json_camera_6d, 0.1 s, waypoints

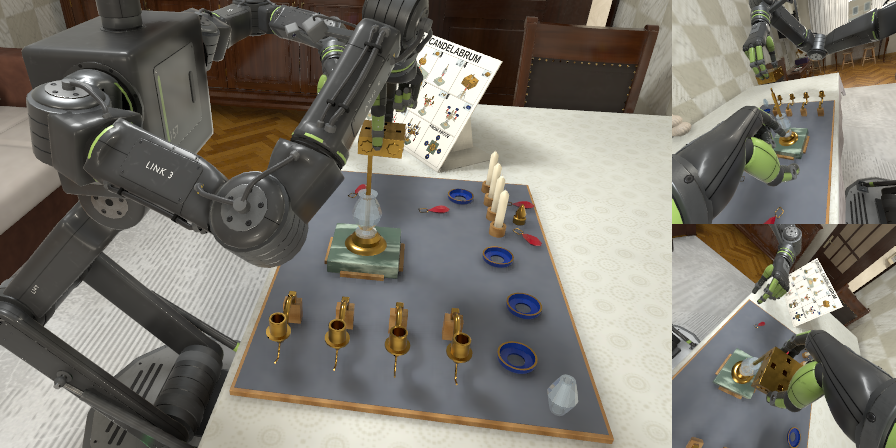R 69 -146 823, -2 83 55, 16 -54 82, 61, tips 15 9 125, 24 85 125, 6 85 126, -10 43 56, -22 42 51. L -21 -207 1071, -25 97 7, -43 -17 88, 32, tips 15 -15 124, 15 -79 126, 7 -44 74, -10 -41 66, -21 -39 60. Base. Camera 616, 1 -84 -54
{"right": {"position": [0.069, -0.146, 0.823], "rotation": [-0.987, -0.103, 0.125, 0.161, -0.542, 0.825], "gripper": 0.061, "thumb": [0.015, 0.009, 0.125], "index": [0.024, 0.085, 0.125], "middle": [0.006, 0.085, 0.126], "ring": [-0.010, 0.043, 0.056], "little": [-0.022, 0.042, 0.051]}, "left": {"position": [-0.021, -0.207, 1.071], "rotation": [-0.867, -0.188, -0.462, -0.434, -0.171, 0.885], "gripper": 0.032, "thumb": [0.015, -0.015, 0.124], "index": [0.015, -0.079, 0.126], "middle": [0.007, -0.044, 0.074], "ring": [-0.010, -0.041, 0.066], "little": [-0.021, -0.039, 0.060]}, "base": [0.000, 0.000, 0.000]}

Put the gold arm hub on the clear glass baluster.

{"right": {"position": [0.058, -0.165, 0.853], "rotation": [-0.984, -0.111, 0.137, 0.176, -0.539, 0.824], "gripper": 0.047, "thumb": [0.018, 0.053, 0.112], "index": [0.022, 0.062, 0.122], "middle": [0.006, 0.062, 0.119], "ring": [-0.010, 0.043, 0.056], "little": [-0.022, 0.042, 0.051]}, "left": {"position": [-0.021, -0.207, 1.071], "rotation": [-0.867, -0.187, -0.461, -0.434, -0.171, 0.885], "gripper": 0.032, "thumb": [0.015, -0.015, 0.124], "index": [0.015, -0.079, 0.126], "middle": [0.007, -0.044, 0.074], "ring": [-0.010, -0.041, 0.065], "little": [-0.021, -0.039, 0.059]}, "base": [0.001, 0.001, 0.001]}
